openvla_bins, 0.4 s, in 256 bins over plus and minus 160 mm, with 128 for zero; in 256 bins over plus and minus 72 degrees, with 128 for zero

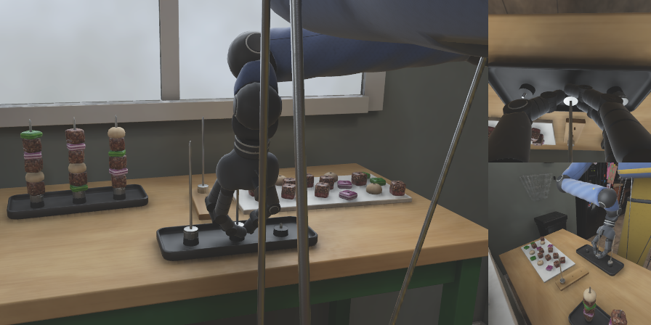R -8 120 999, -11 80 59, -97 4 -24, 9, tips 0 -20 175, 15 0 172, -15 24 179. Camera 414, 2 -97 -26

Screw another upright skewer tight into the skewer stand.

128 128 128 128 128 128 58 128 119 129 128 150 132 128 133 127
